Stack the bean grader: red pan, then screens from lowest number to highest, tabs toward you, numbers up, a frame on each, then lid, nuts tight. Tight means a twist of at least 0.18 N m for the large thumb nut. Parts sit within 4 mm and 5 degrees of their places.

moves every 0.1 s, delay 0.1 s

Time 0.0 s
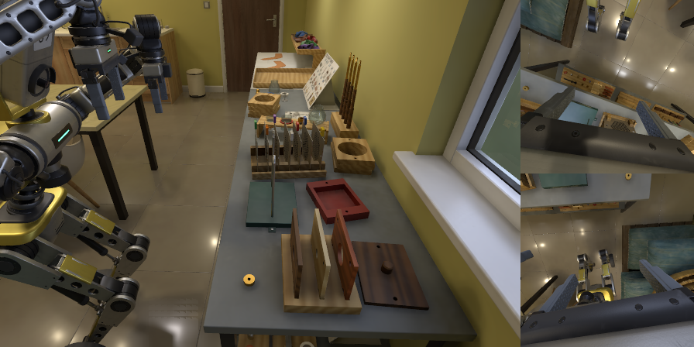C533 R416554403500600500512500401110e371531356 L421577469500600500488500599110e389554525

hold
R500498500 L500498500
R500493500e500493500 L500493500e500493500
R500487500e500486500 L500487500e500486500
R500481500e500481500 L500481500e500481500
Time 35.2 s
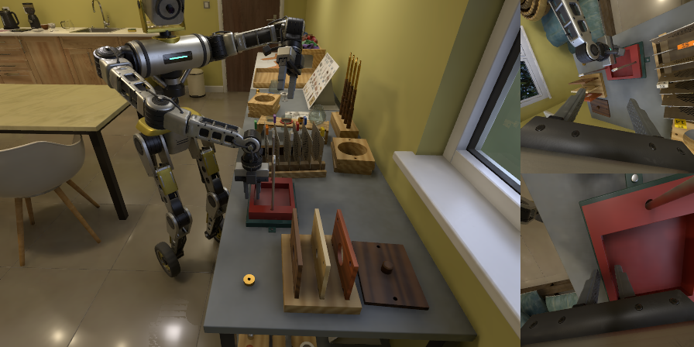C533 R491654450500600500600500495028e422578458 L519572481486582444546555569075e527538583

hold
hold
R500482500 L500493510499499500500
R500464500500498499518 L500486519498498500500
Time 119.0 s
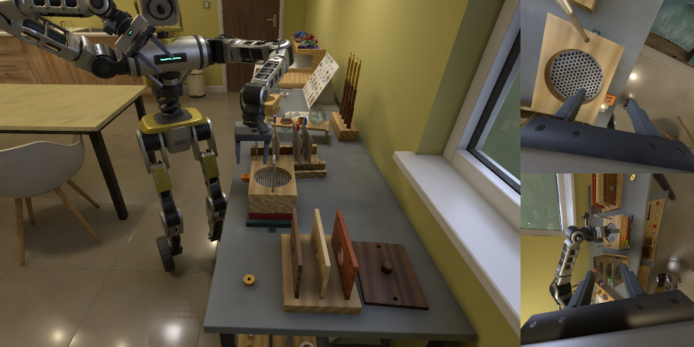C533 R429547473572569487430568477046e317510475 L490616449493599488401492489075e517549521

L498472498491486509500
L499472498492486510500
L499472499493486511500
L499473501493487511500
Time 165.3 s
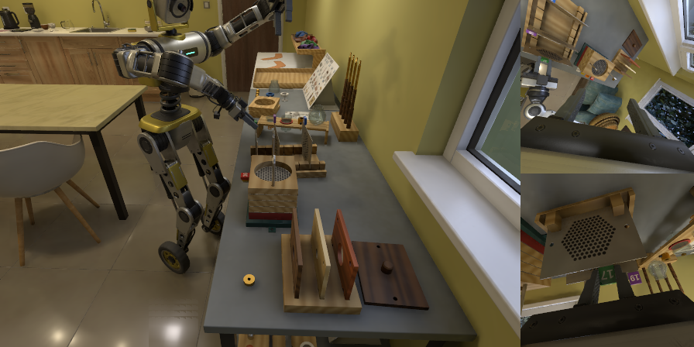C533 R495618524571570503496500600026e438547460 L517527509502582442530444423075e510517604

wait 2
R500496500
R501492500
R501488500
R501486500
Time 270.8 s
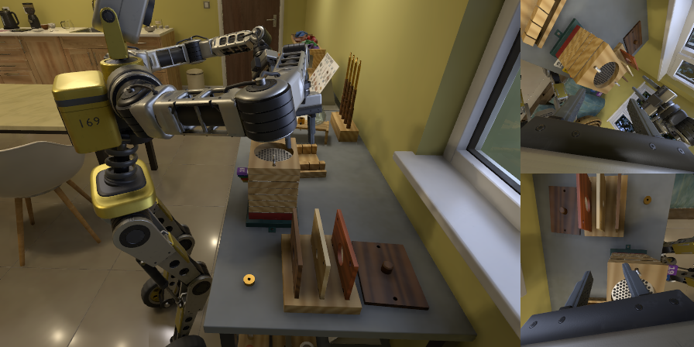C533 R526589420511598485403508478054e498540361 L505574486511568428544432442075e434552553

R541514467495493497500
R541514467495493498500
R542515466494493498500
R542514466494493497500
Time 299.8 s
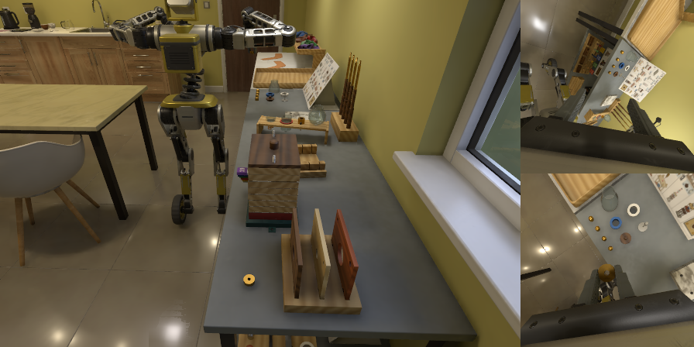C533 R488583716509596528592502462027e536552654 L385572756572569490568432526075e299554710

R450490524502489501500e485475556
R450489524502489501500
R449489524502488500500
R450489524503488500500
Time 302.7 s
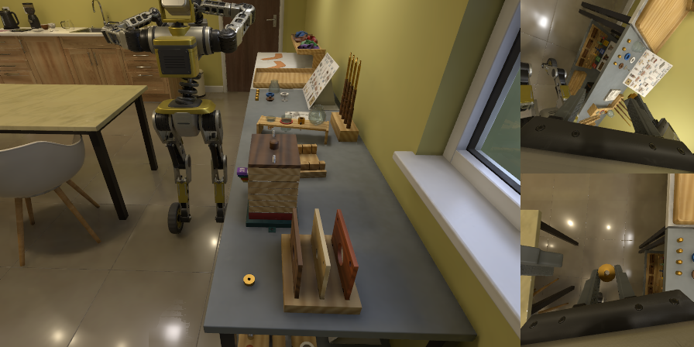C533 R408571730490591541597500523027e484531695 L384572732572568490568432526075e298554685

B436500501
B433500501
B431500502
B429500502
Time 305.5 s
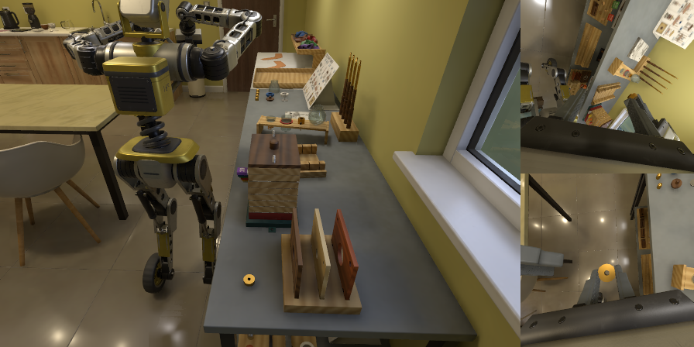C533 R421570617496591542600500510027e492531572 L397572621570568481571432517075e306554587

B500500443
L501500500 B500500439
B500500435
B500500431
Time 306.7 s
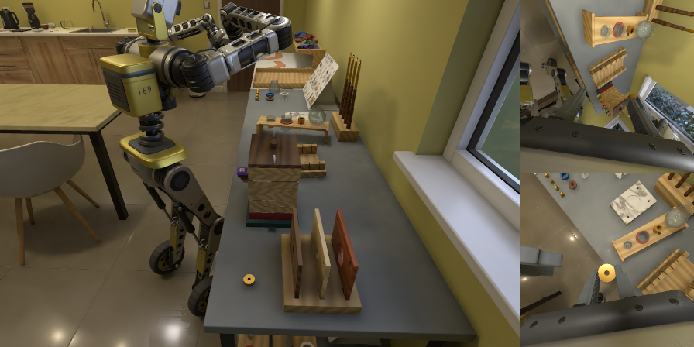C533 R484571584522591536585500448027e514531506 L468572602545568443567432471075e374554629

B500500414
B500500415
B500500415
B500500416
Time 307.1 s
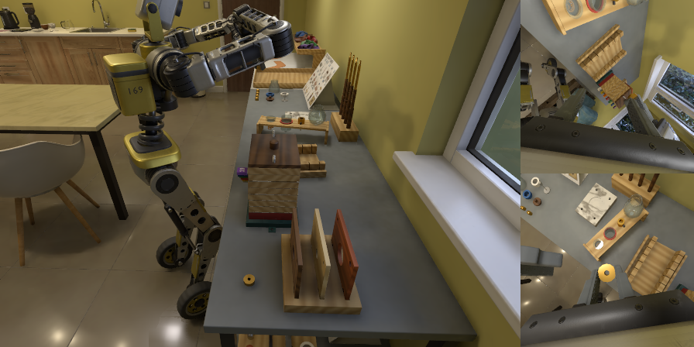C533 R501571560530591529569500428027e510531477 L490572582529568433557432455075e406554632

B500500418
B500500419
B500500421
B500500424
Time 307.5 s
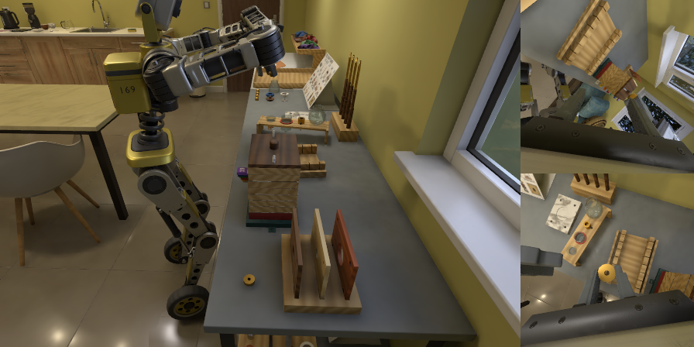C533 R512570534537591521549500413027e500531451 L507572557511568428544432442075e438554627

B500500427
B500500430
B500500434
R500500501 B500500438
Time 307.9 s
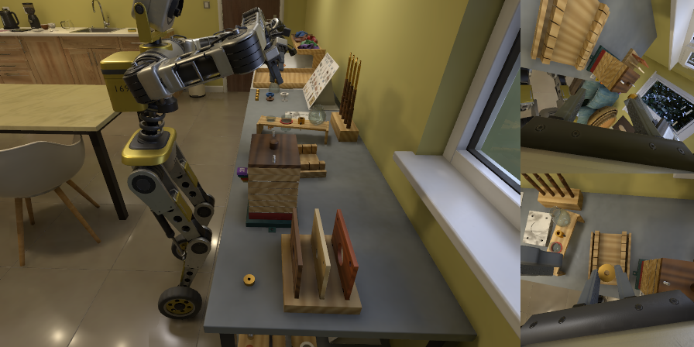C533 R515570509540591512528500404027e485531431 L516572533495568427530432433075e464554616

B500500442
B500500446
B500500451
B500500456
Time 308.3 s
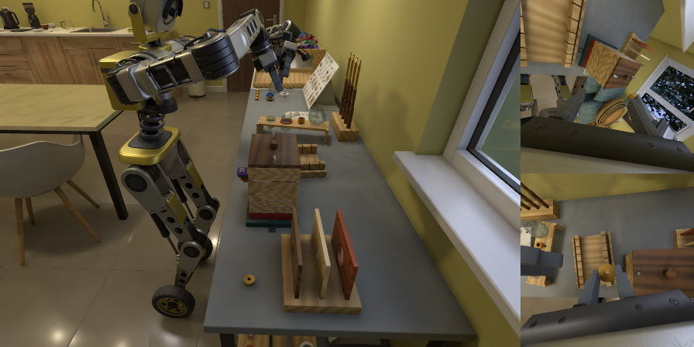C533 R514571489542591505511500401027e471531418 L519572512482568429518432429075e483554604

B500500462
L500500501 B500500467
R500499501 B500500472
B500500478
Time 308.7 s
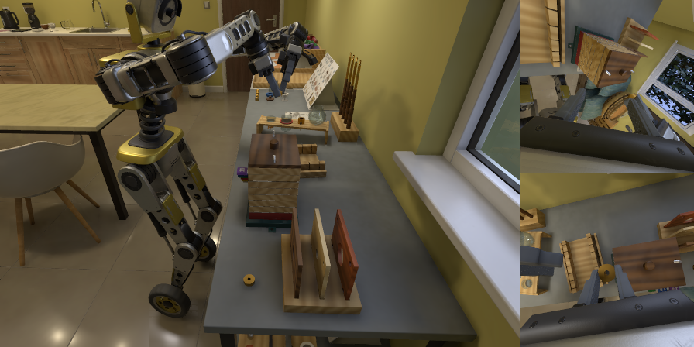C533 R511571475542591500499500400027e460531410 L519572499474568432509432428075e494554593

R500500501500499500500 B500500484
R500500501 L500500501 B500500490
hold
hold
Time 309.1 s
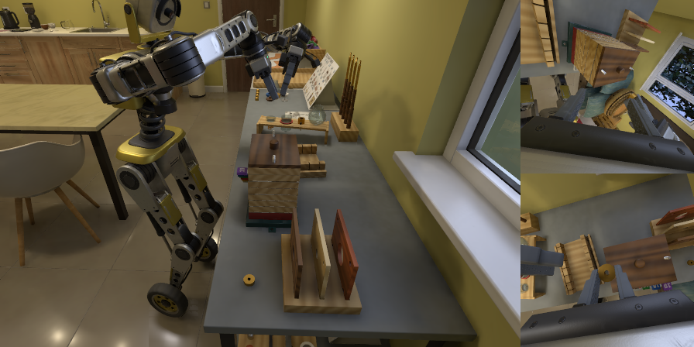C533 R510570470542591498494500400027e455531407 L518572493470568434505432427075e498554589

hold
hold
hold
R499516499
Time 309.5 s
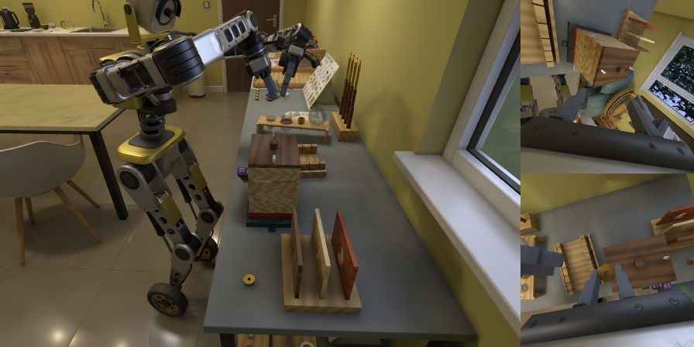C533 R510570470542591498494500400027e455531407 L518572493470568434505432427075e498554589

R498532498500499501500
R498537498
R499533499
R499526500
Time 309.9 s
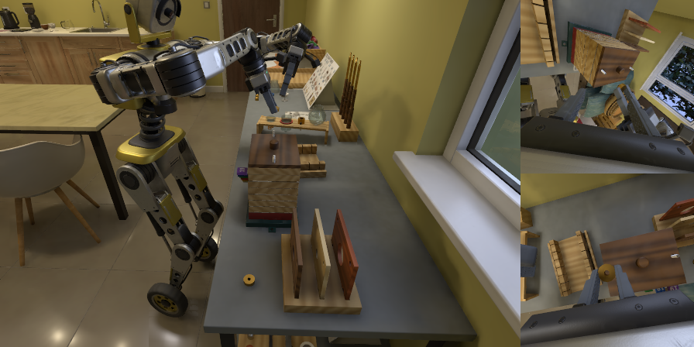C533 R509583469541591498495500400027e455536406 L518572493470568434505432427075e498554589

R500519500
R500510500
hold
hold
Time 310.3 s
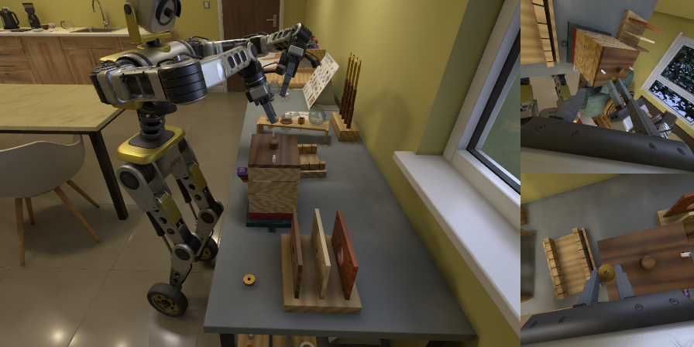C533 R509590469541591498495500400027e456540405 L518572493470568434505432427075e498554589

hold
R500505500
R500511500
R499513500
R499511500
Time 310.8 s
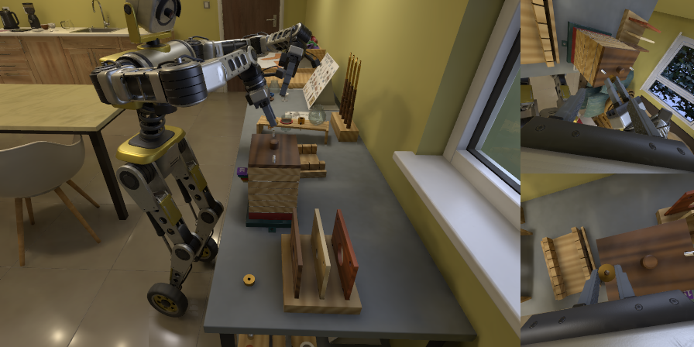C533 R509593469541591498495500400027e456542405 L518572493470568434505432427075e498554589

R500508500
R500506500
R500505500
R499504500
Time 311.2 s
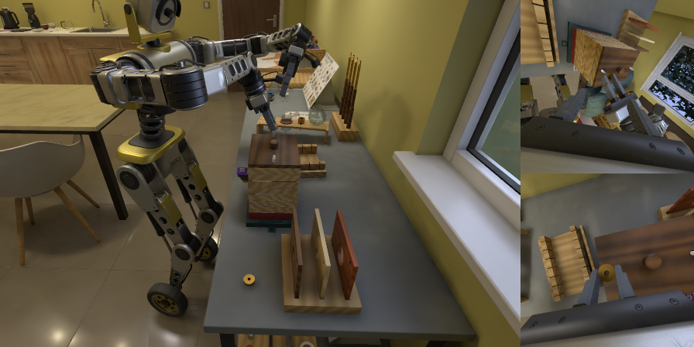C533 R509596469541591498495500400027e457544405 L518572493470568434505432427075e498554589

R500503500
R500503500
R500505500
R500506500
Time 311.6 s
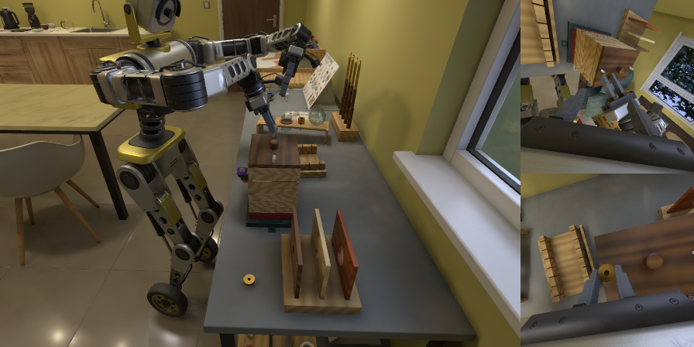C533 R509597469542591498495500400027e457544405 L518572493470568434505432427075e498554589

R500507500
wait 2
R500505500
R500503501
hold
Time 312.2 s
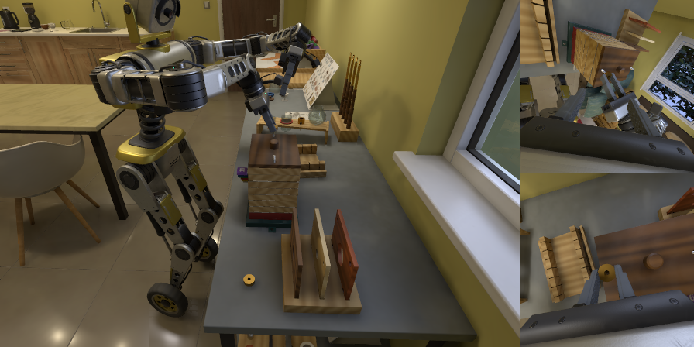C533 R509597469542591498495500400027e457544405 L518572493470568434505432427075e498554589

R501503502
R500503502
R499502501
R498500500
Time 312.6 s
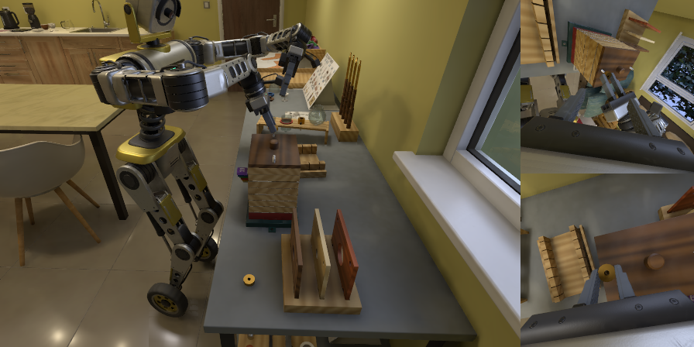C533 R509598470541591498495500400027e457545405 L518572493470568434505432427075e498554589

hold
hold
R499499499
R500499499
R501499500
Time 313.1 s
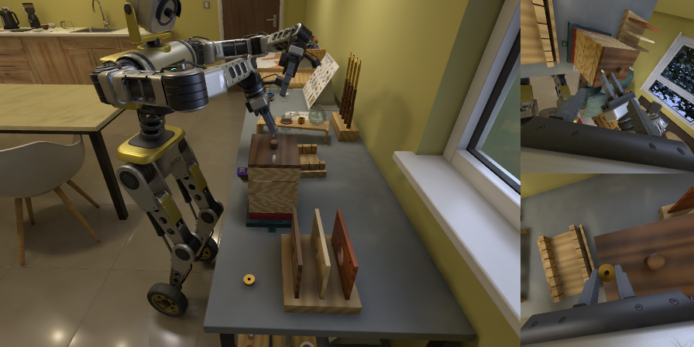C533 R509598470542591498495500400027e457545405 L518572493470568433505432427075e498554589

hold
R501500501
R500500502
R499500502
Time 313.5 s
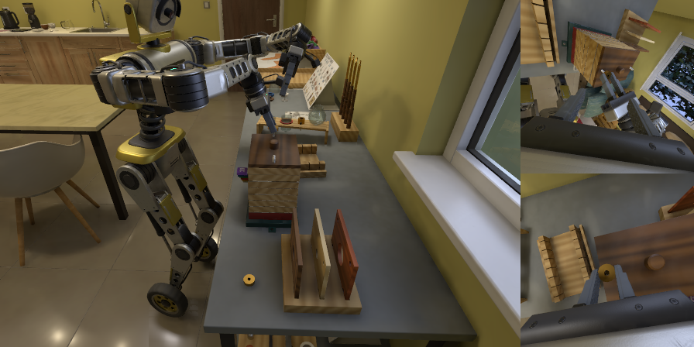C533 R509598470541591498495500400027e457545405 L518572493470568434505432427075e498554589

R499502501
R499503500
R499503500
hold
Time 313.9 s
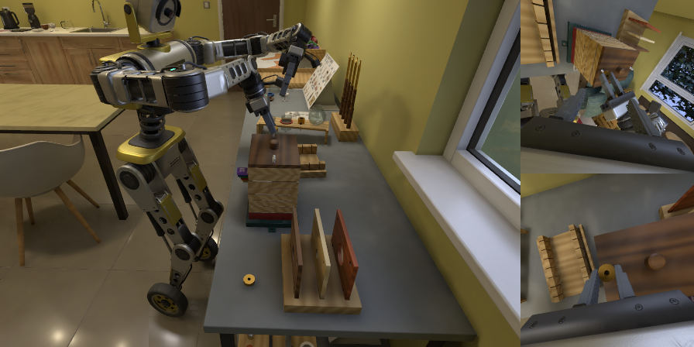C533 R509599470541591498495500400027e457545405 L518572493470568434505432427075e498554589

hold
hold
R499503500
R499506500
R499507500
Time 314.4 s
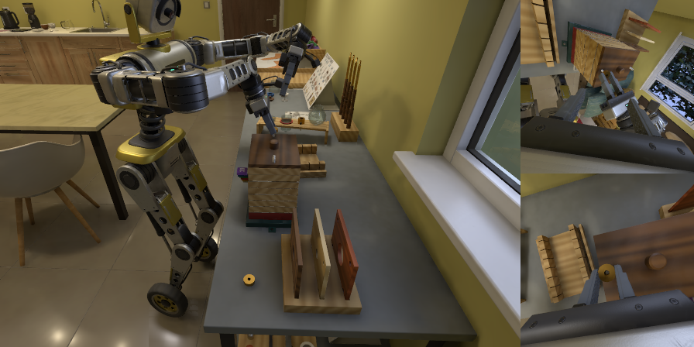C533 R509600470542591498495500400027e457545405 L518572493470568434505432427075e498554589

R499506500
hold
R499502501
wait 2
R499502501500500501519
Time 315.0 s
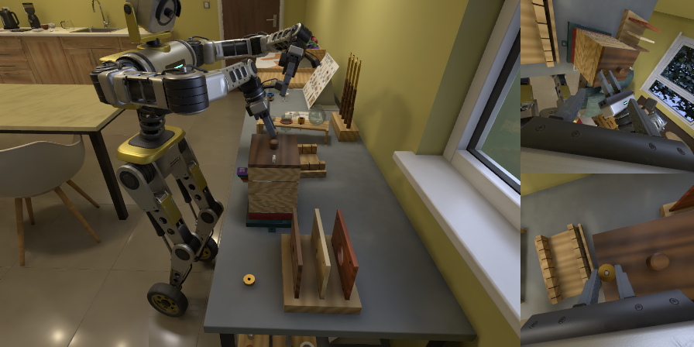C533 R509601470542591498495500400027e457546405 L518572493470568434505432427075e498554589

hold
hold
hold
R500499500500500504500
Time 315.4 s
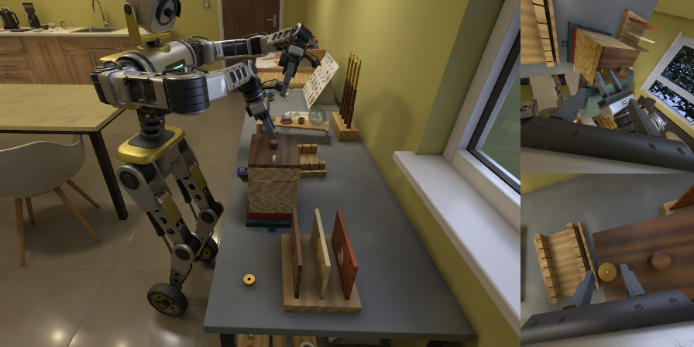C533 R509602470541591498495500400046e457546405 L518572493470568434505432427075e498554589

R499499500501500511500
R500499500501500517500
R500500499501500519500
R500501499501500519500
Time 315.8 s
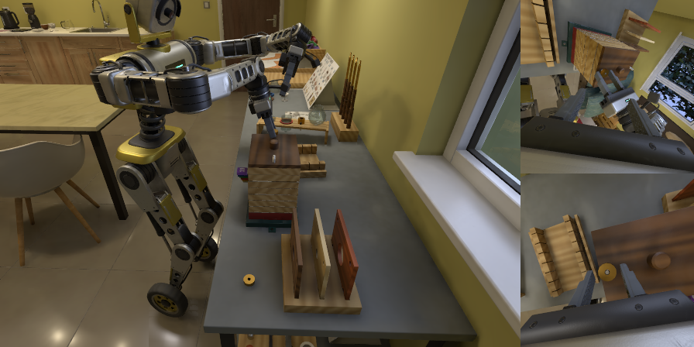C533 R509601470527596499495500400046e459546407 L518572493470568434505432427075e498554589

R501501499500500519500
R501501500500500514500
R500500501500500507500
R499500500
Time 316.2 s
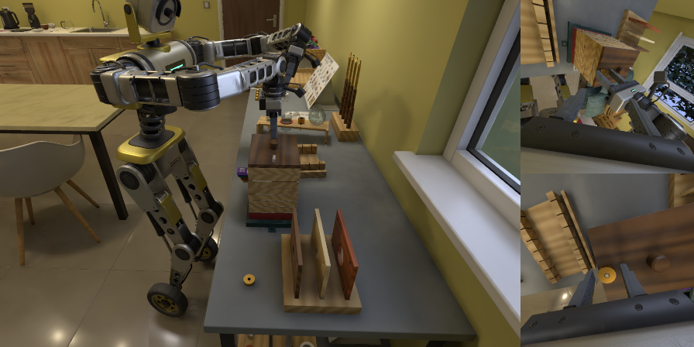C533 R509602470501600500495500400046e463547413 L518572493470568434505432427075e498554589

hold
hold
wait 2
R501500499
hold
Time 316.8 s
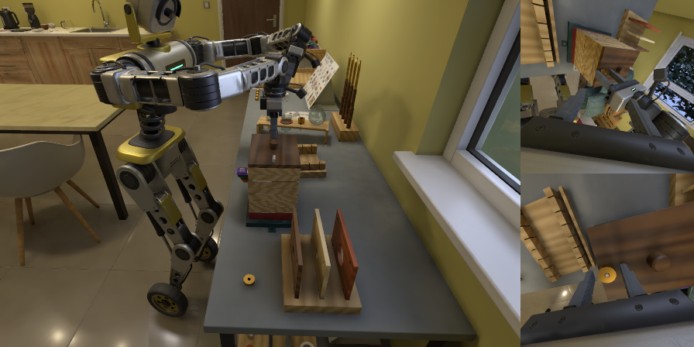C533 R509602470500600500495500400046e463547414 L518572493470568434505432427075e498554589

hold
hold
R500500500500500500494
hold
hold
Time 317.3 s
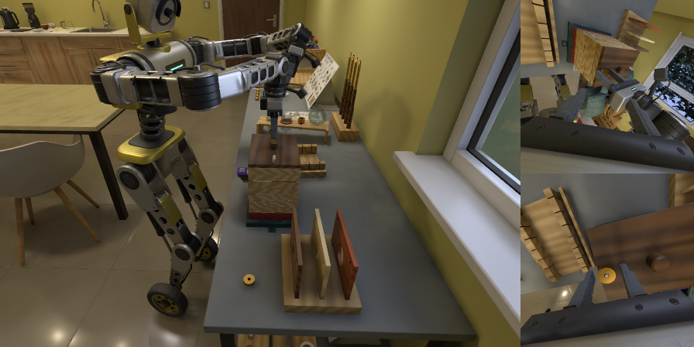C533 R509602469500600500495500400040e463547414 L518572493470568434505432427075e498554589

hold
R500500500500500500460
hold
hold
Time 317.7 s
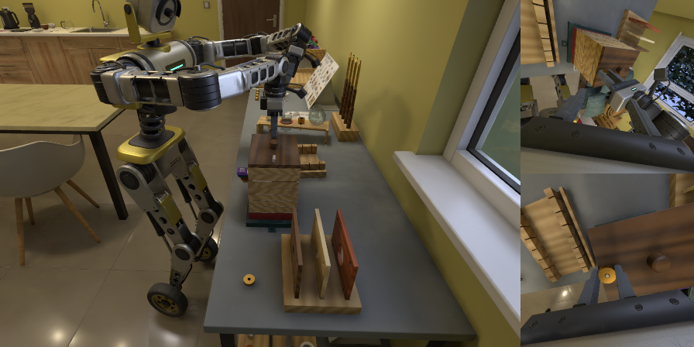C533 R509602470500600500495500400027e463548414 L518572493470568433505432427075e498554589

hold
R500500499500512500500
R500501499500532500500
R500501499500547500500
R500501499500552500500
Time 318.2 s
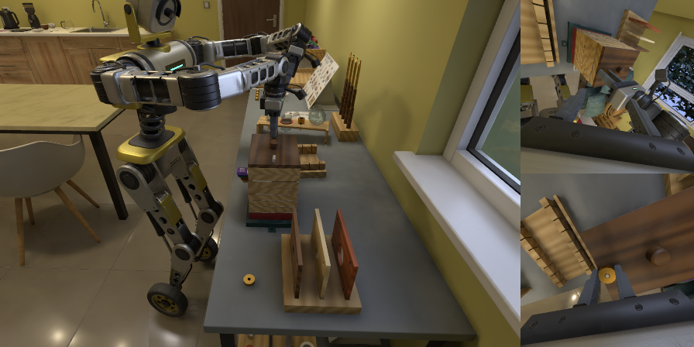C533 R509602470500600500474500404027e463547414 L518572493470568433505432427075e498554589

R500501499500552500500
R500501499500552500500e500494501
R500500499500552500500
R500500499500552500500
